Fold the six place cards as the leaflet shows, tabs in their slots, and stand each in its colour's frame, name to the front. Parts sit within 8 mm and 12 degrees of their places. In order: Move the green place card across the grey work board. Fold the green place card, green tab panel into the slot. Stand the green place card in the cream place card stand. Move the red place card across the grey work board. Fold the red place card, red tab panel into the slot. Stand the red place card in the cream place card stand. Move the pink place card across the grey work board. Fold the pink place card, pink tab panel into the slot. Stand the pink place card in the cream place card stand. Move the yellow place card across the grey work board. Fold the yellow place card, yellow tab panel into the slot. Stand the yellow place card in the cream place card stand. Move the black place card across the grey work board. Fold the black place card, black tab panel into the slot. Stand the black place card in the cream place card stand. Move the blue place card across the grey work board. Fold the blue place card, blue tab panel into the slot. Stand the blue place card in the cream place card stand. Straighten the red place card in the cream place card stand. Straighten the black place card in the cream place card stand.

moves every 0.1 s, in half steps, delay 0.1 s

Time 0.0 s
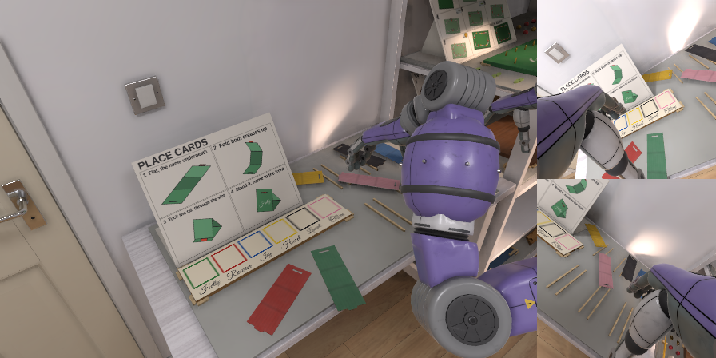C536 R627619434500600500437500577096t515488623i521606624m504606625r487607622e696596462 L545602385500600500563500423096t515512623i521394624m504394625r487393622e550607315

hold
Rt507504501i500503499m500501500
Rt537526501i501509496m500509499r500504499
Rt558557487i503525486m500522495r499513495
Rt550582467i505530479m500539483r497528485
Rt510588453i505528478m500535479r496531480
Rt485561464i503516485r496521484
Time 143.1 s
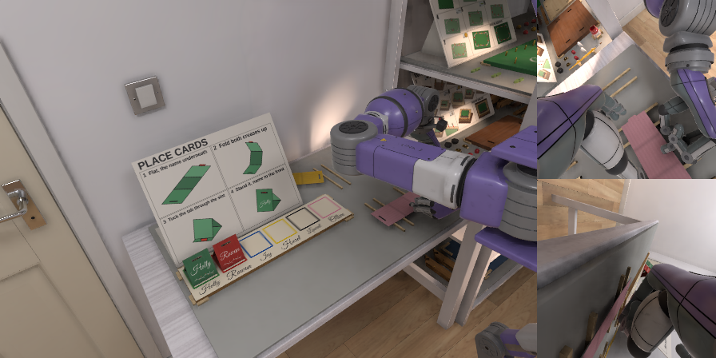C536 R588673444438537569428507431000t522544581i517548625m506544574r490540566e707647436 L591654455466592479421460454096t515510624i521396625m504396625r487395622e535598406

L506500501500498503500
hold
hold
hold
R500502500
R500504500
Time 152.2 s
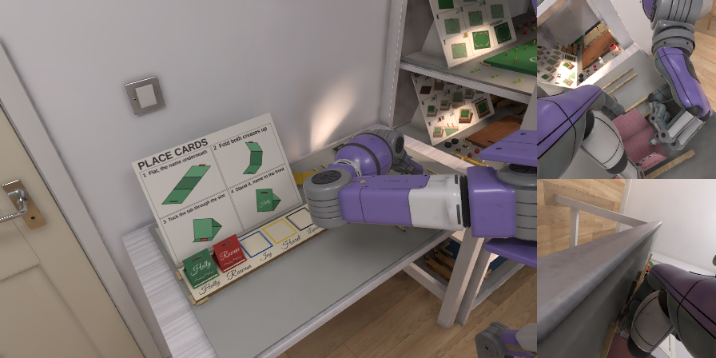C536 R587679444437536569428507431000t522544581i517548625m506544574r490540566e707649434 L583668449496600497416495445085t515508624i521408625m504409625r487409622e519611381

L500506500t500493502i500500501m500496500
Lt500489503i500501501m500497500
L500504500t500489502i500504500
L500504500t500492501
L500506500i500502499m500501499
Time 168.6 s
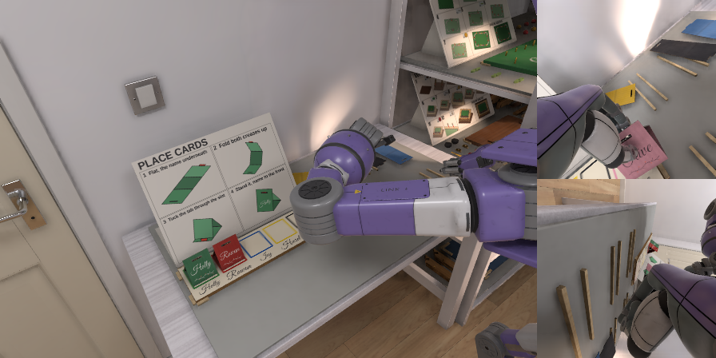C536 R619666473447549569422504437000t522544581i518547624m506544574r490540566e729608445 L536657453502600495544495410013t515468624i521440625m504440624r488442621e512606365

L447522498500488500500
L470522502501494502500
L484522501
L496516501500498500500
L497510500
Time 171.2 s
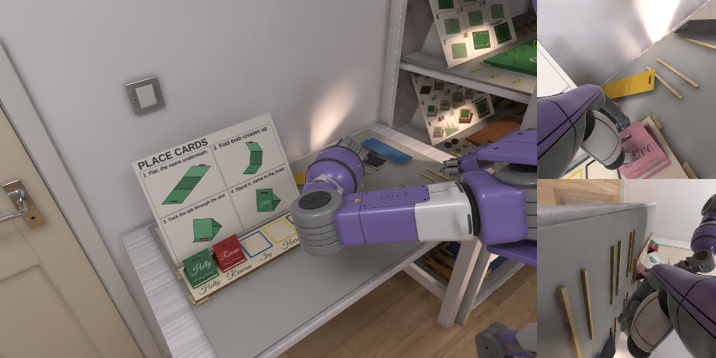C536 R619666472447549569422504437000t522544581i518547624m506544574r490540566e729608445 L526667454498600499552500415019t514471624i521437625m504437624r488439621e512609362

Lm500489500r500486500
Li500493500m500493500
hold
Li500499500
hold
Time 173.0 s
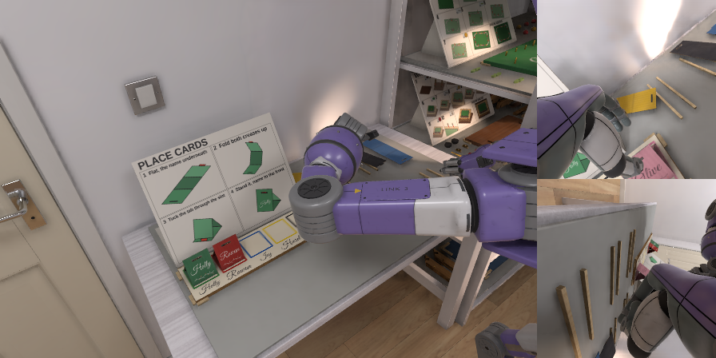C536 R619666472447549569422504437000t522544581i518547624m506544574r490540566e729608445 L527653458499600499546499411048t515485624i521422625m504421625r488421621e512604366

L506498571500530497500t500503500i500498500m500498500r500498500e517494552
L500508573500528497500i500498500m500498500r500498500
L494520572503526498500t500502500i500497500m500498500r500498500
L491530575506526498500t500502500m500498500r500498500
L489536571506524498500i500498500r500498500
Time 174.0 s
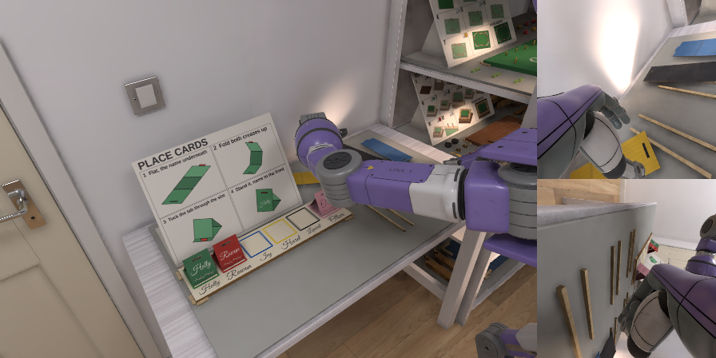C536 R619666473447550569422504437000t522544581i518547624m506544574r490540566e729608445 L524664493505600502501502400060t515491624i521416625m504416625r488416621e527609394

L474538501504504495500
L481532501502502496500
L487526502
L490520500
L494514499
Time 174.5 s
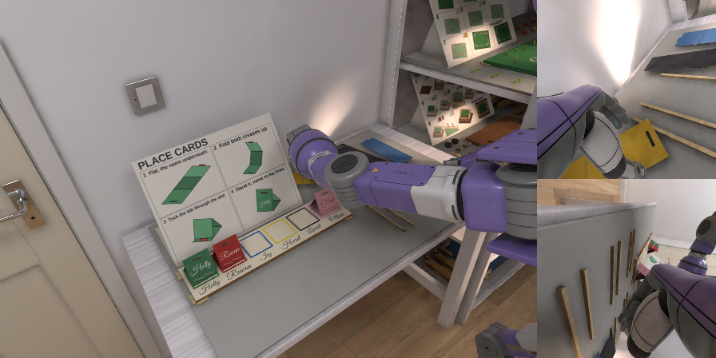C536 R619666473447549569422504437000t522544581i518547624m506544574r490540566e729608445 L519673494509599504498504400060t515491624i521416625m504416625r488416621e533614398

L497508500
hold
hold
L498500501502500499500
hold
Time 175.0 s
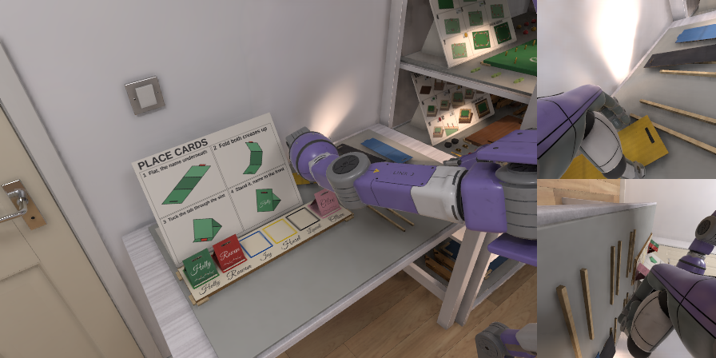C536 R619666473447549569422504437000t522544581i518547624m506544574r490540566e729608445 L518675494509599504498504400060t515491624i521416625m504416625r488416621e534615399

L500500500500500500500
hold
L499500498
L499504498
L499506498
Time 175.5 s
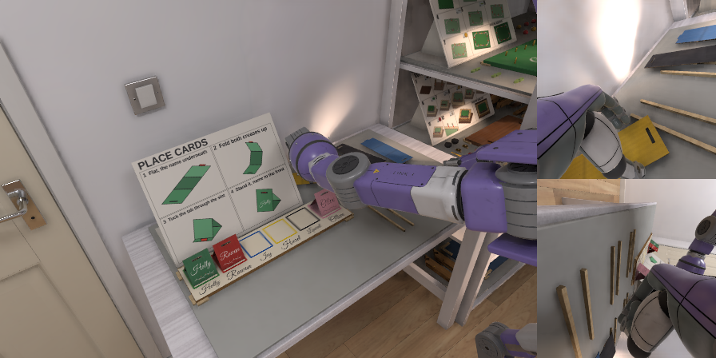C536 R619666473447549569422504437000t522544581i518547624m506544574r490540566e729608445 L518675494510599504499505400060t515491624i521416625m504416625r488416621e534615399

L500506500
L501506502
L503506500
L502504499
hold
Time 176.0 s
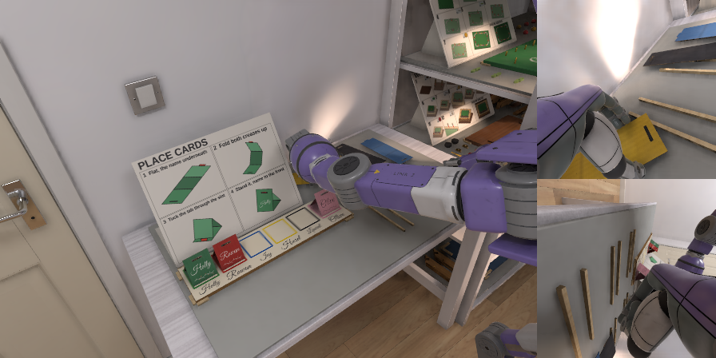C536 R619666473447549569422504437000t522544581i518547624m506544574r490540566e729608445 L518676494510599504499504400060t515491624i521416625m504416625r488416621e534616399

L500502500
hold
hold
Lt500496500i500503500m500503500r500503500
Lt500491500i500508500m500508500r500508500
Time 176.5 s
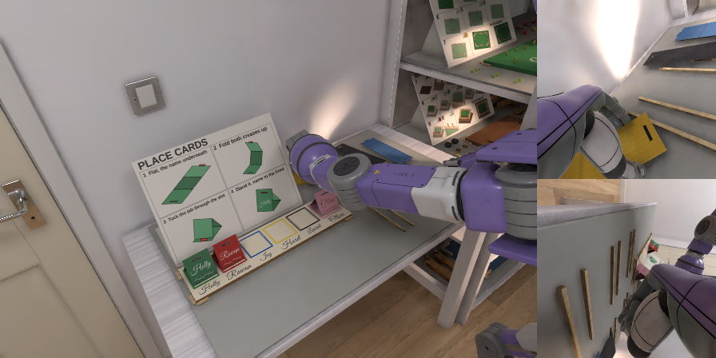C536 R619666472447549569422504437000t522544581i518547624m506544574r490540566e729608445 L518677494510599504499504400060t515491624i521416625m504416625r488416621e534616399

Lt500498500i500501500m500501500r500505500
Lt500496500i500501500r500503500
Lt501496500m500499500
Lt501492500i500505500m500504500r500503500
hold
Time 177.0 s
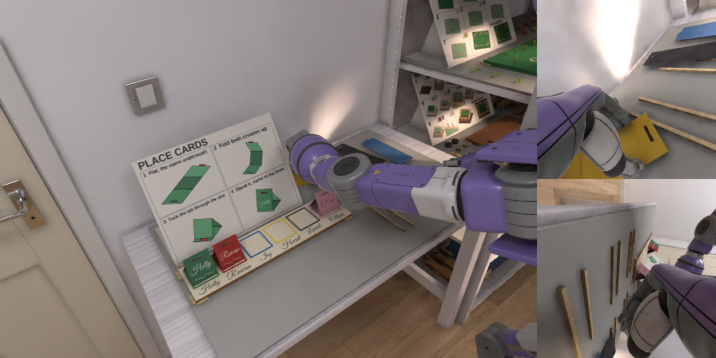C536 R619666472447549569422504437000t522544581i518547624m506544574r490540566e729608445 L518677494510599504499504400051t515484624i521420625m504418625r488422621e534616399

Lt500494499r500503500
hold
L500500500498500501500m500503499
L500496500500498503500
L500494500499498506500
L502492499500498507500
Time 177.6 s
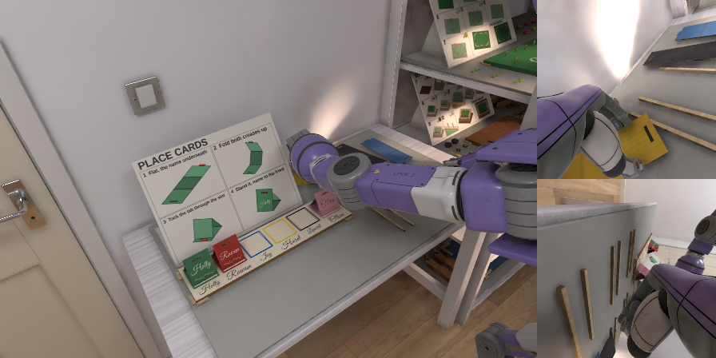C536 R619666472447549569422504437000t522544581i518547624m506544574r490540566e729608445 L518677494509600504499504400050t515485624i521421626m504419626r488425621e534616399

L503490500500498507500
L504490499497500507500
L507490500497500507500e488486496
L513490501499500506500
L519490499
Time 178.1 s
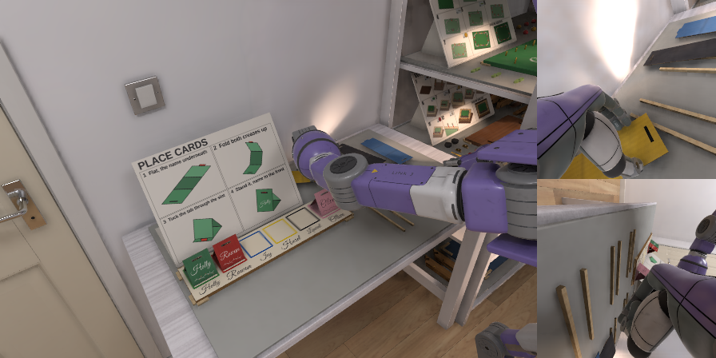C536 R619666473447549569422504437000t522544581i518547624m506544574r490540566e729608445 L519674494502600503500503400050t515485624i521421626m504418625r488425621e531614397

L526490502500500503500
L529494499
L529492499
L527494496
L518496497
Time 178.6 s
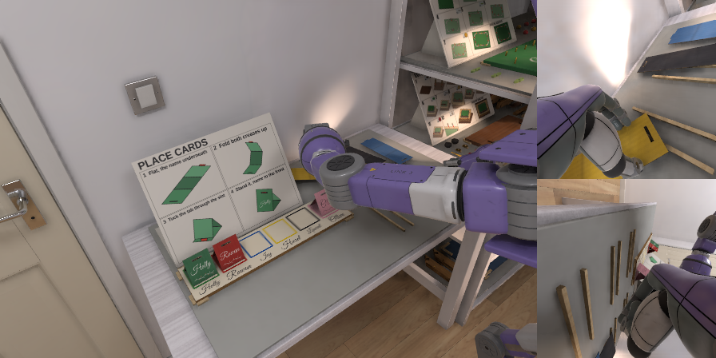C536 R619666473447549569422504437000t522544581i518547624m506544574r490540566e729608445 L526672494499600503500503400050t515485624i521421626m504418625r488425621e529612395

L510498500
L504498502
hold
hold
hold
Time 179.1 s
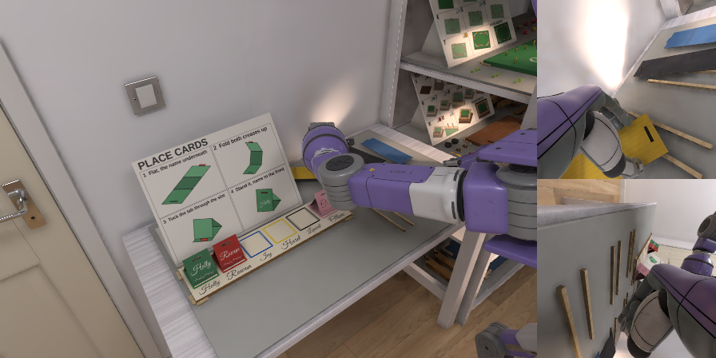C536 R619666472447549569422504437000t522544581i518547624m506544574r490540566e729608445 L528671493500600502500502400050t515485624i521421626m504418625r488425621e528612395

hold
L506500498500502500500
L513500498500506500500
L529500492500512500500
L545498488499516498500
L556498486499520498500
L555498484500524500500
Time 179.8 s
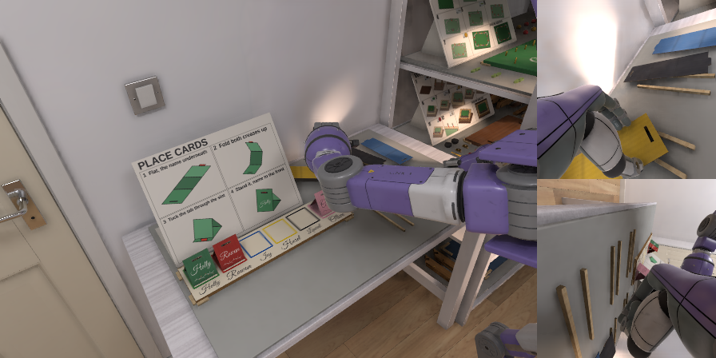C536 R619666473447549569422504437000t522544581i518547624m506544574r490540566e729608445 L535671492500600502492502400050t515485624i521421626m504418625r488425621e528613393

L543500482500526500500
L531498481497526500500
L521498481497528500500e495496493
L516500481499530498500
L513502481499530498500
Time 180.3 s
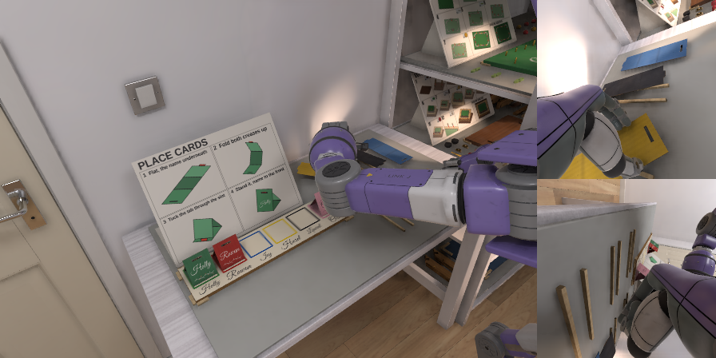C536 R619666472447549569422504437000t522544581i518547624m506544574r490540566e729608445 L545670487500600501468501405050t515485624i521421626m504418625r488425621e526613391

L511502480500528500500
L511500480500528500500
L514502478499530498500
L513500481499530498500
L513498481499530498500
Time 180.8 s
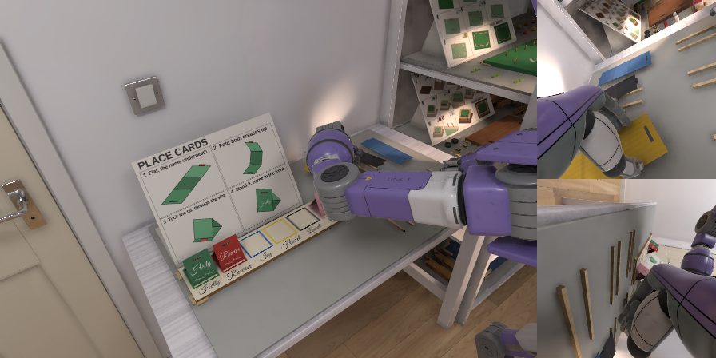C536 R619666472447549569422504437000t522544581i518547624m506544574r490540566e729608445 L549671481501600501443501418050t515485624i521421626m504418625r488425621e526615390

L513500481500528500500
L513500481500528500500
L513500481499530498500
L513500481499530498500e503496508
L513500481500528500500
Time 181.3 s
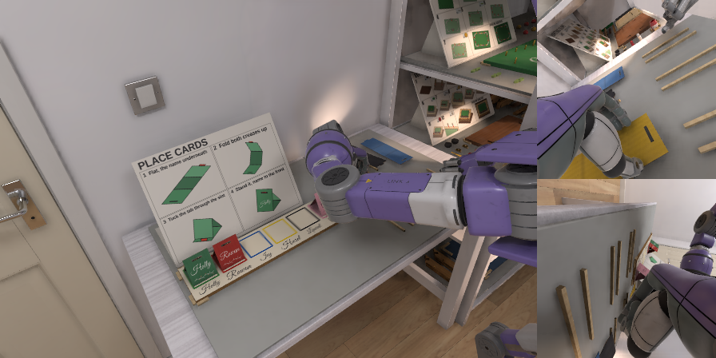C536 R619666472447549569422504437000t522544581i518547624m506544574r490540566e729608445 L552670476502600501422502437050t515485624i521421626m504418625r488425621e527616390

L513500481498528501500
L513500481497528500500
L513500481499530498500
L512500479499530498500
L512500479500528500500
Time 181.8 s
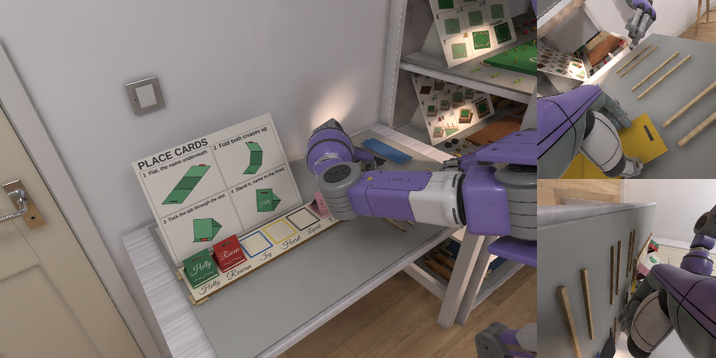C536 R619666473447549569422504437000t522544581i518547624m506544574r490540566e729608445 L556670471502600500408502461048t515484624i521424626m504417625r488425621e528616392

L511502480498528501500
L509502482498528501500
L505500489500518500500
L502500496
L500500500497500500500
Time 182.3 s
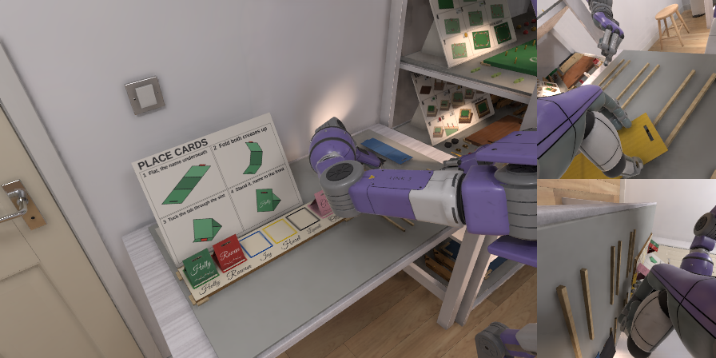C536 R619666473447549569422504437000t522544581i518547624m506544574r490540566e729608445 L559671466502600499401502484048t515484624i521424626m504417625r488425621e529616394

L500500500
hold
L502500499500502500500
L504500492500512500500
L509500484500522500500
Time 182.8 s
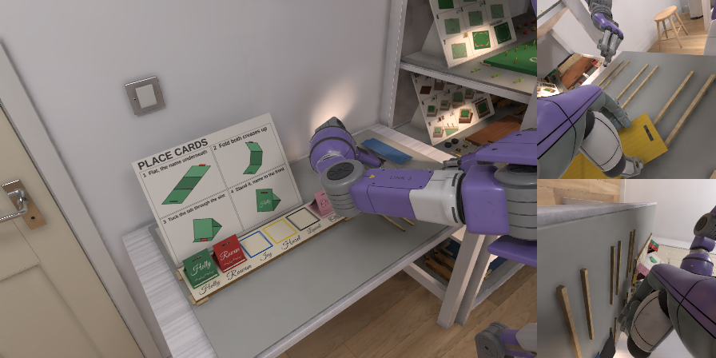C536 R619666473447549569422504437000t522544581i518547624m506544574r490540566e729608445 L559671466502600498401502484048t515484624i521424626m504417625r488425621e530616394

L511500480500528500500
L510498479498530501500e505490511
L508498480498530501500
L509500482498530501500
L511502480498530501500
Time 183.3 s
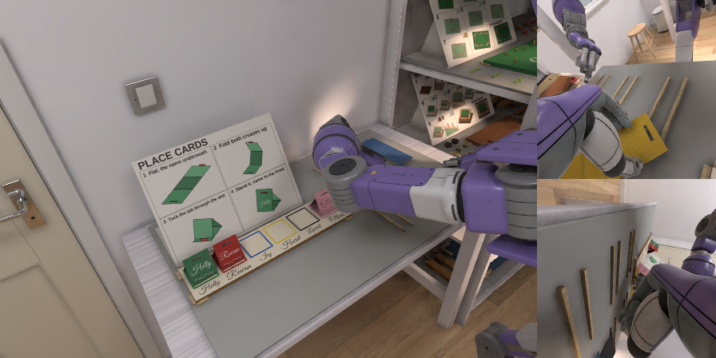C536 R619666472447549569422504437000t522544581i518547624m506544574r490540566e729608445 L561670461501600497400501507048t515484624i521424626m504417625r488425621e531615396

L509500482498528501500
L509500482497530500500
L509502482497530500500
L509502482500528500500
L508500480500528500500
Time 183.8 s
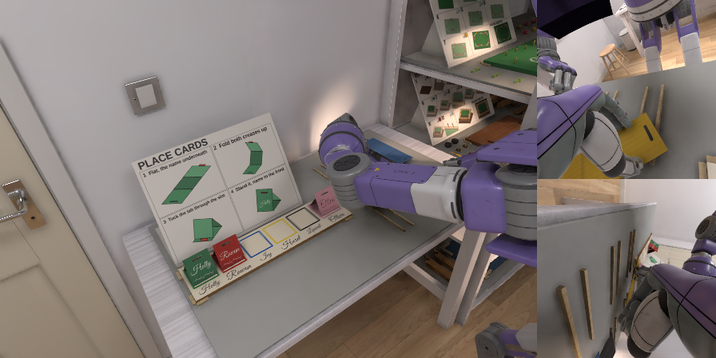C536 R619666472447549569422504437000t522544581i518547624m506544574r490540566e729608445 L564671455500600496407501537048t515484624i521424626m504417625r488425621e534615399

L508500480498528501500
L511502480498530501500
L511502480498530501500e506492508
L512500479498530501500
L510498479498530501500
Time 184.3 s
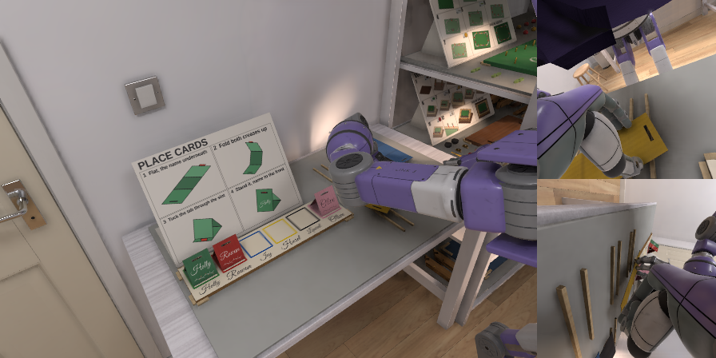C536 R619666473447549569422504437000t522544581i518547624m506544574r490540566e729608445 L566671450498600496419501559048t515484624i521424626m504417625r488425621e535615400

L510498479497528500500
L509498482497528500500
L509500482500528500500e501490504
L509504482500522500500
L507508483498516501500e497490502
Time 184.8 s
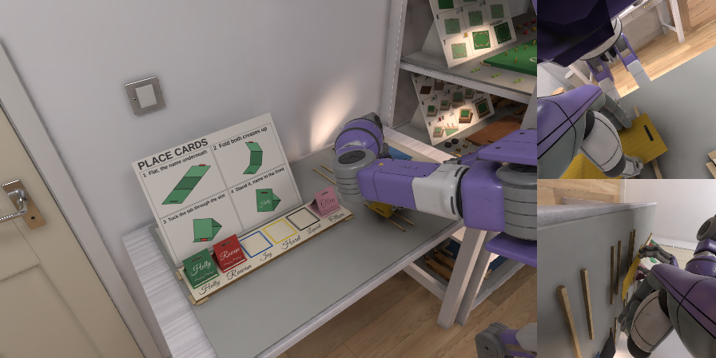C536 R619666473447549569422504437000t522544581i518547624m506544574r490540566e729608445 L568671445497600495438502578048t515484624i521424626m504417625r488425621e536613401

L507514485
L506514491500502500500
L503512493
L502506496
L502502499
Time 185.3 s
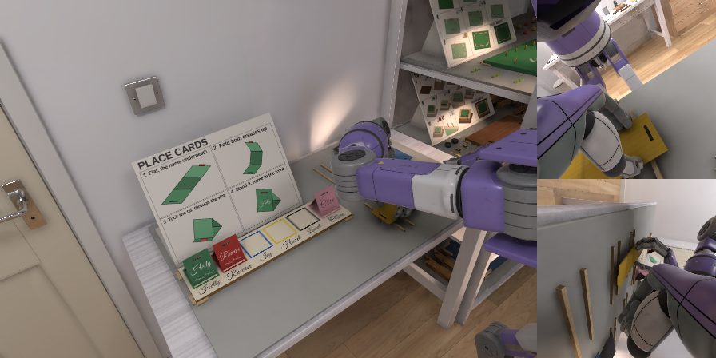C536 R619666472447549569422504437000t522544581i518547624m506544574r490540566e729608445 L570674441496600495446501584048t515484624i521424626m504417625r488425621e535613401

hold
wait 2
L500504500
L498508501500502500500
L498508501
L500504500
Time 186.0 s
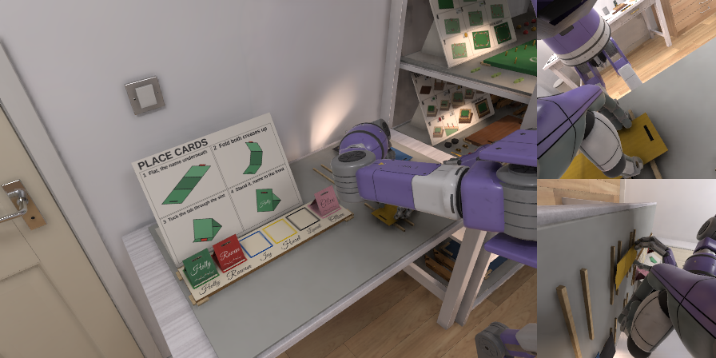C536 R619666472447549569422504437000t522544581i518547624m506544574r490540566e729608445 L570675441496600495447502585048t515484624i521424625m504417625r488425621e535614401

L502502499
L503502500
hold
hold
hold
